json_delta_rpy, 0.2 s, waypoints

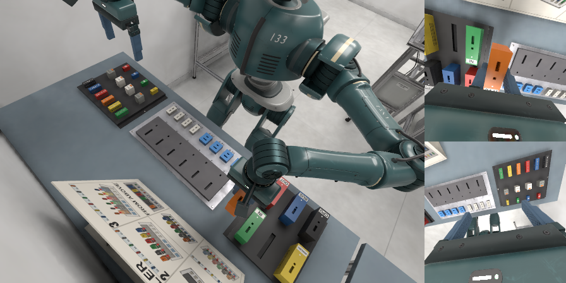R 422 -229 291, 0 0 -100, 0 -100 0, 110. L 453 253 122, 0 0 -100, 0 -100 0, 34. Base. Camera 689 271 668, -46 -29 -84, -66 74 11

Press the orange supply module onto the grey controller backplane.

{"right": {"position": {"x": -0.1, "y": -0.1, "z": 0.0}}, "left": {"position": {"x": -0.6, "y": -8.0, "z": 0.0}, "grip": 0.00}, "base": {"forward": -0.1, "left": -0.1, "turn_left": 0.0}}
